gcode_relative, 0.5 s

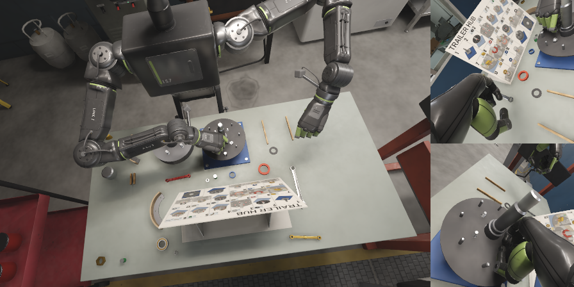R 283 84 924, -2 3 -100, 15 99 3, 7, tips 17 32 106, 18 63 107, 6 43 73, -10 40 64, -22 40 58. L 318 403 1015, 1 1 -100, -76 65 0, 8, tips 18 -30 106, 18 -63 108, 7 -43 74, -10 -40 66, -22 -39 60. Base. Camera 646 126 1761, -41 -5 -91, 13 98 -11

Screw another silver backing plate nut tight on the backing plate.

T1 G91 G1 X-0.2 Y-0.9 Z0.0 A-0.4 B1.0 C-34.4 S0.0
T1 M100 (thumb) 2.0 15.6 -8.3
T1 M100 (index) 2.5 -13.4 -7.8
T1 M100 (middle) 0.1 -0.3 -2.9
T1 M100 (ring) 0.0 -0.1 -4.0
T1 M100 (little) 0.7 0.9 -3.7
T2 G91 G1 X0.0 Y0.0 Z0.0 A0.0 B0.0 C0.0 S7.4
